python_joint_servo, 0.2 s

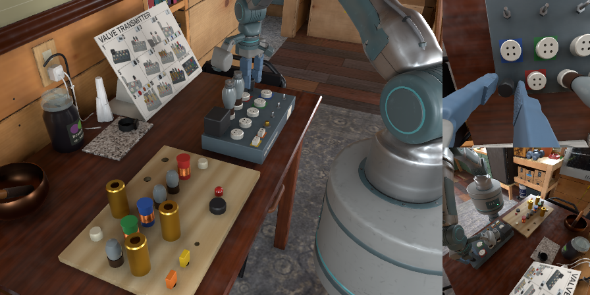R joints 28 55 77 0 48 -20, 614 -313 85, 0 0 -100, 13 99 0, 36. Torso joints 184. Camera -32 693 696, 48 -64 -59, -80 -60 0
arm.servo_j([0.490, 0.954, 1.348, -0.004, 0.837, -0.353])
arm.gripper.move(0.036)
torso.move(0.184)

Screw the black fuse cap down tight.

arm.servo_j([0.494, 0.958, 1.339, -0.004, 0.844, -0.350])
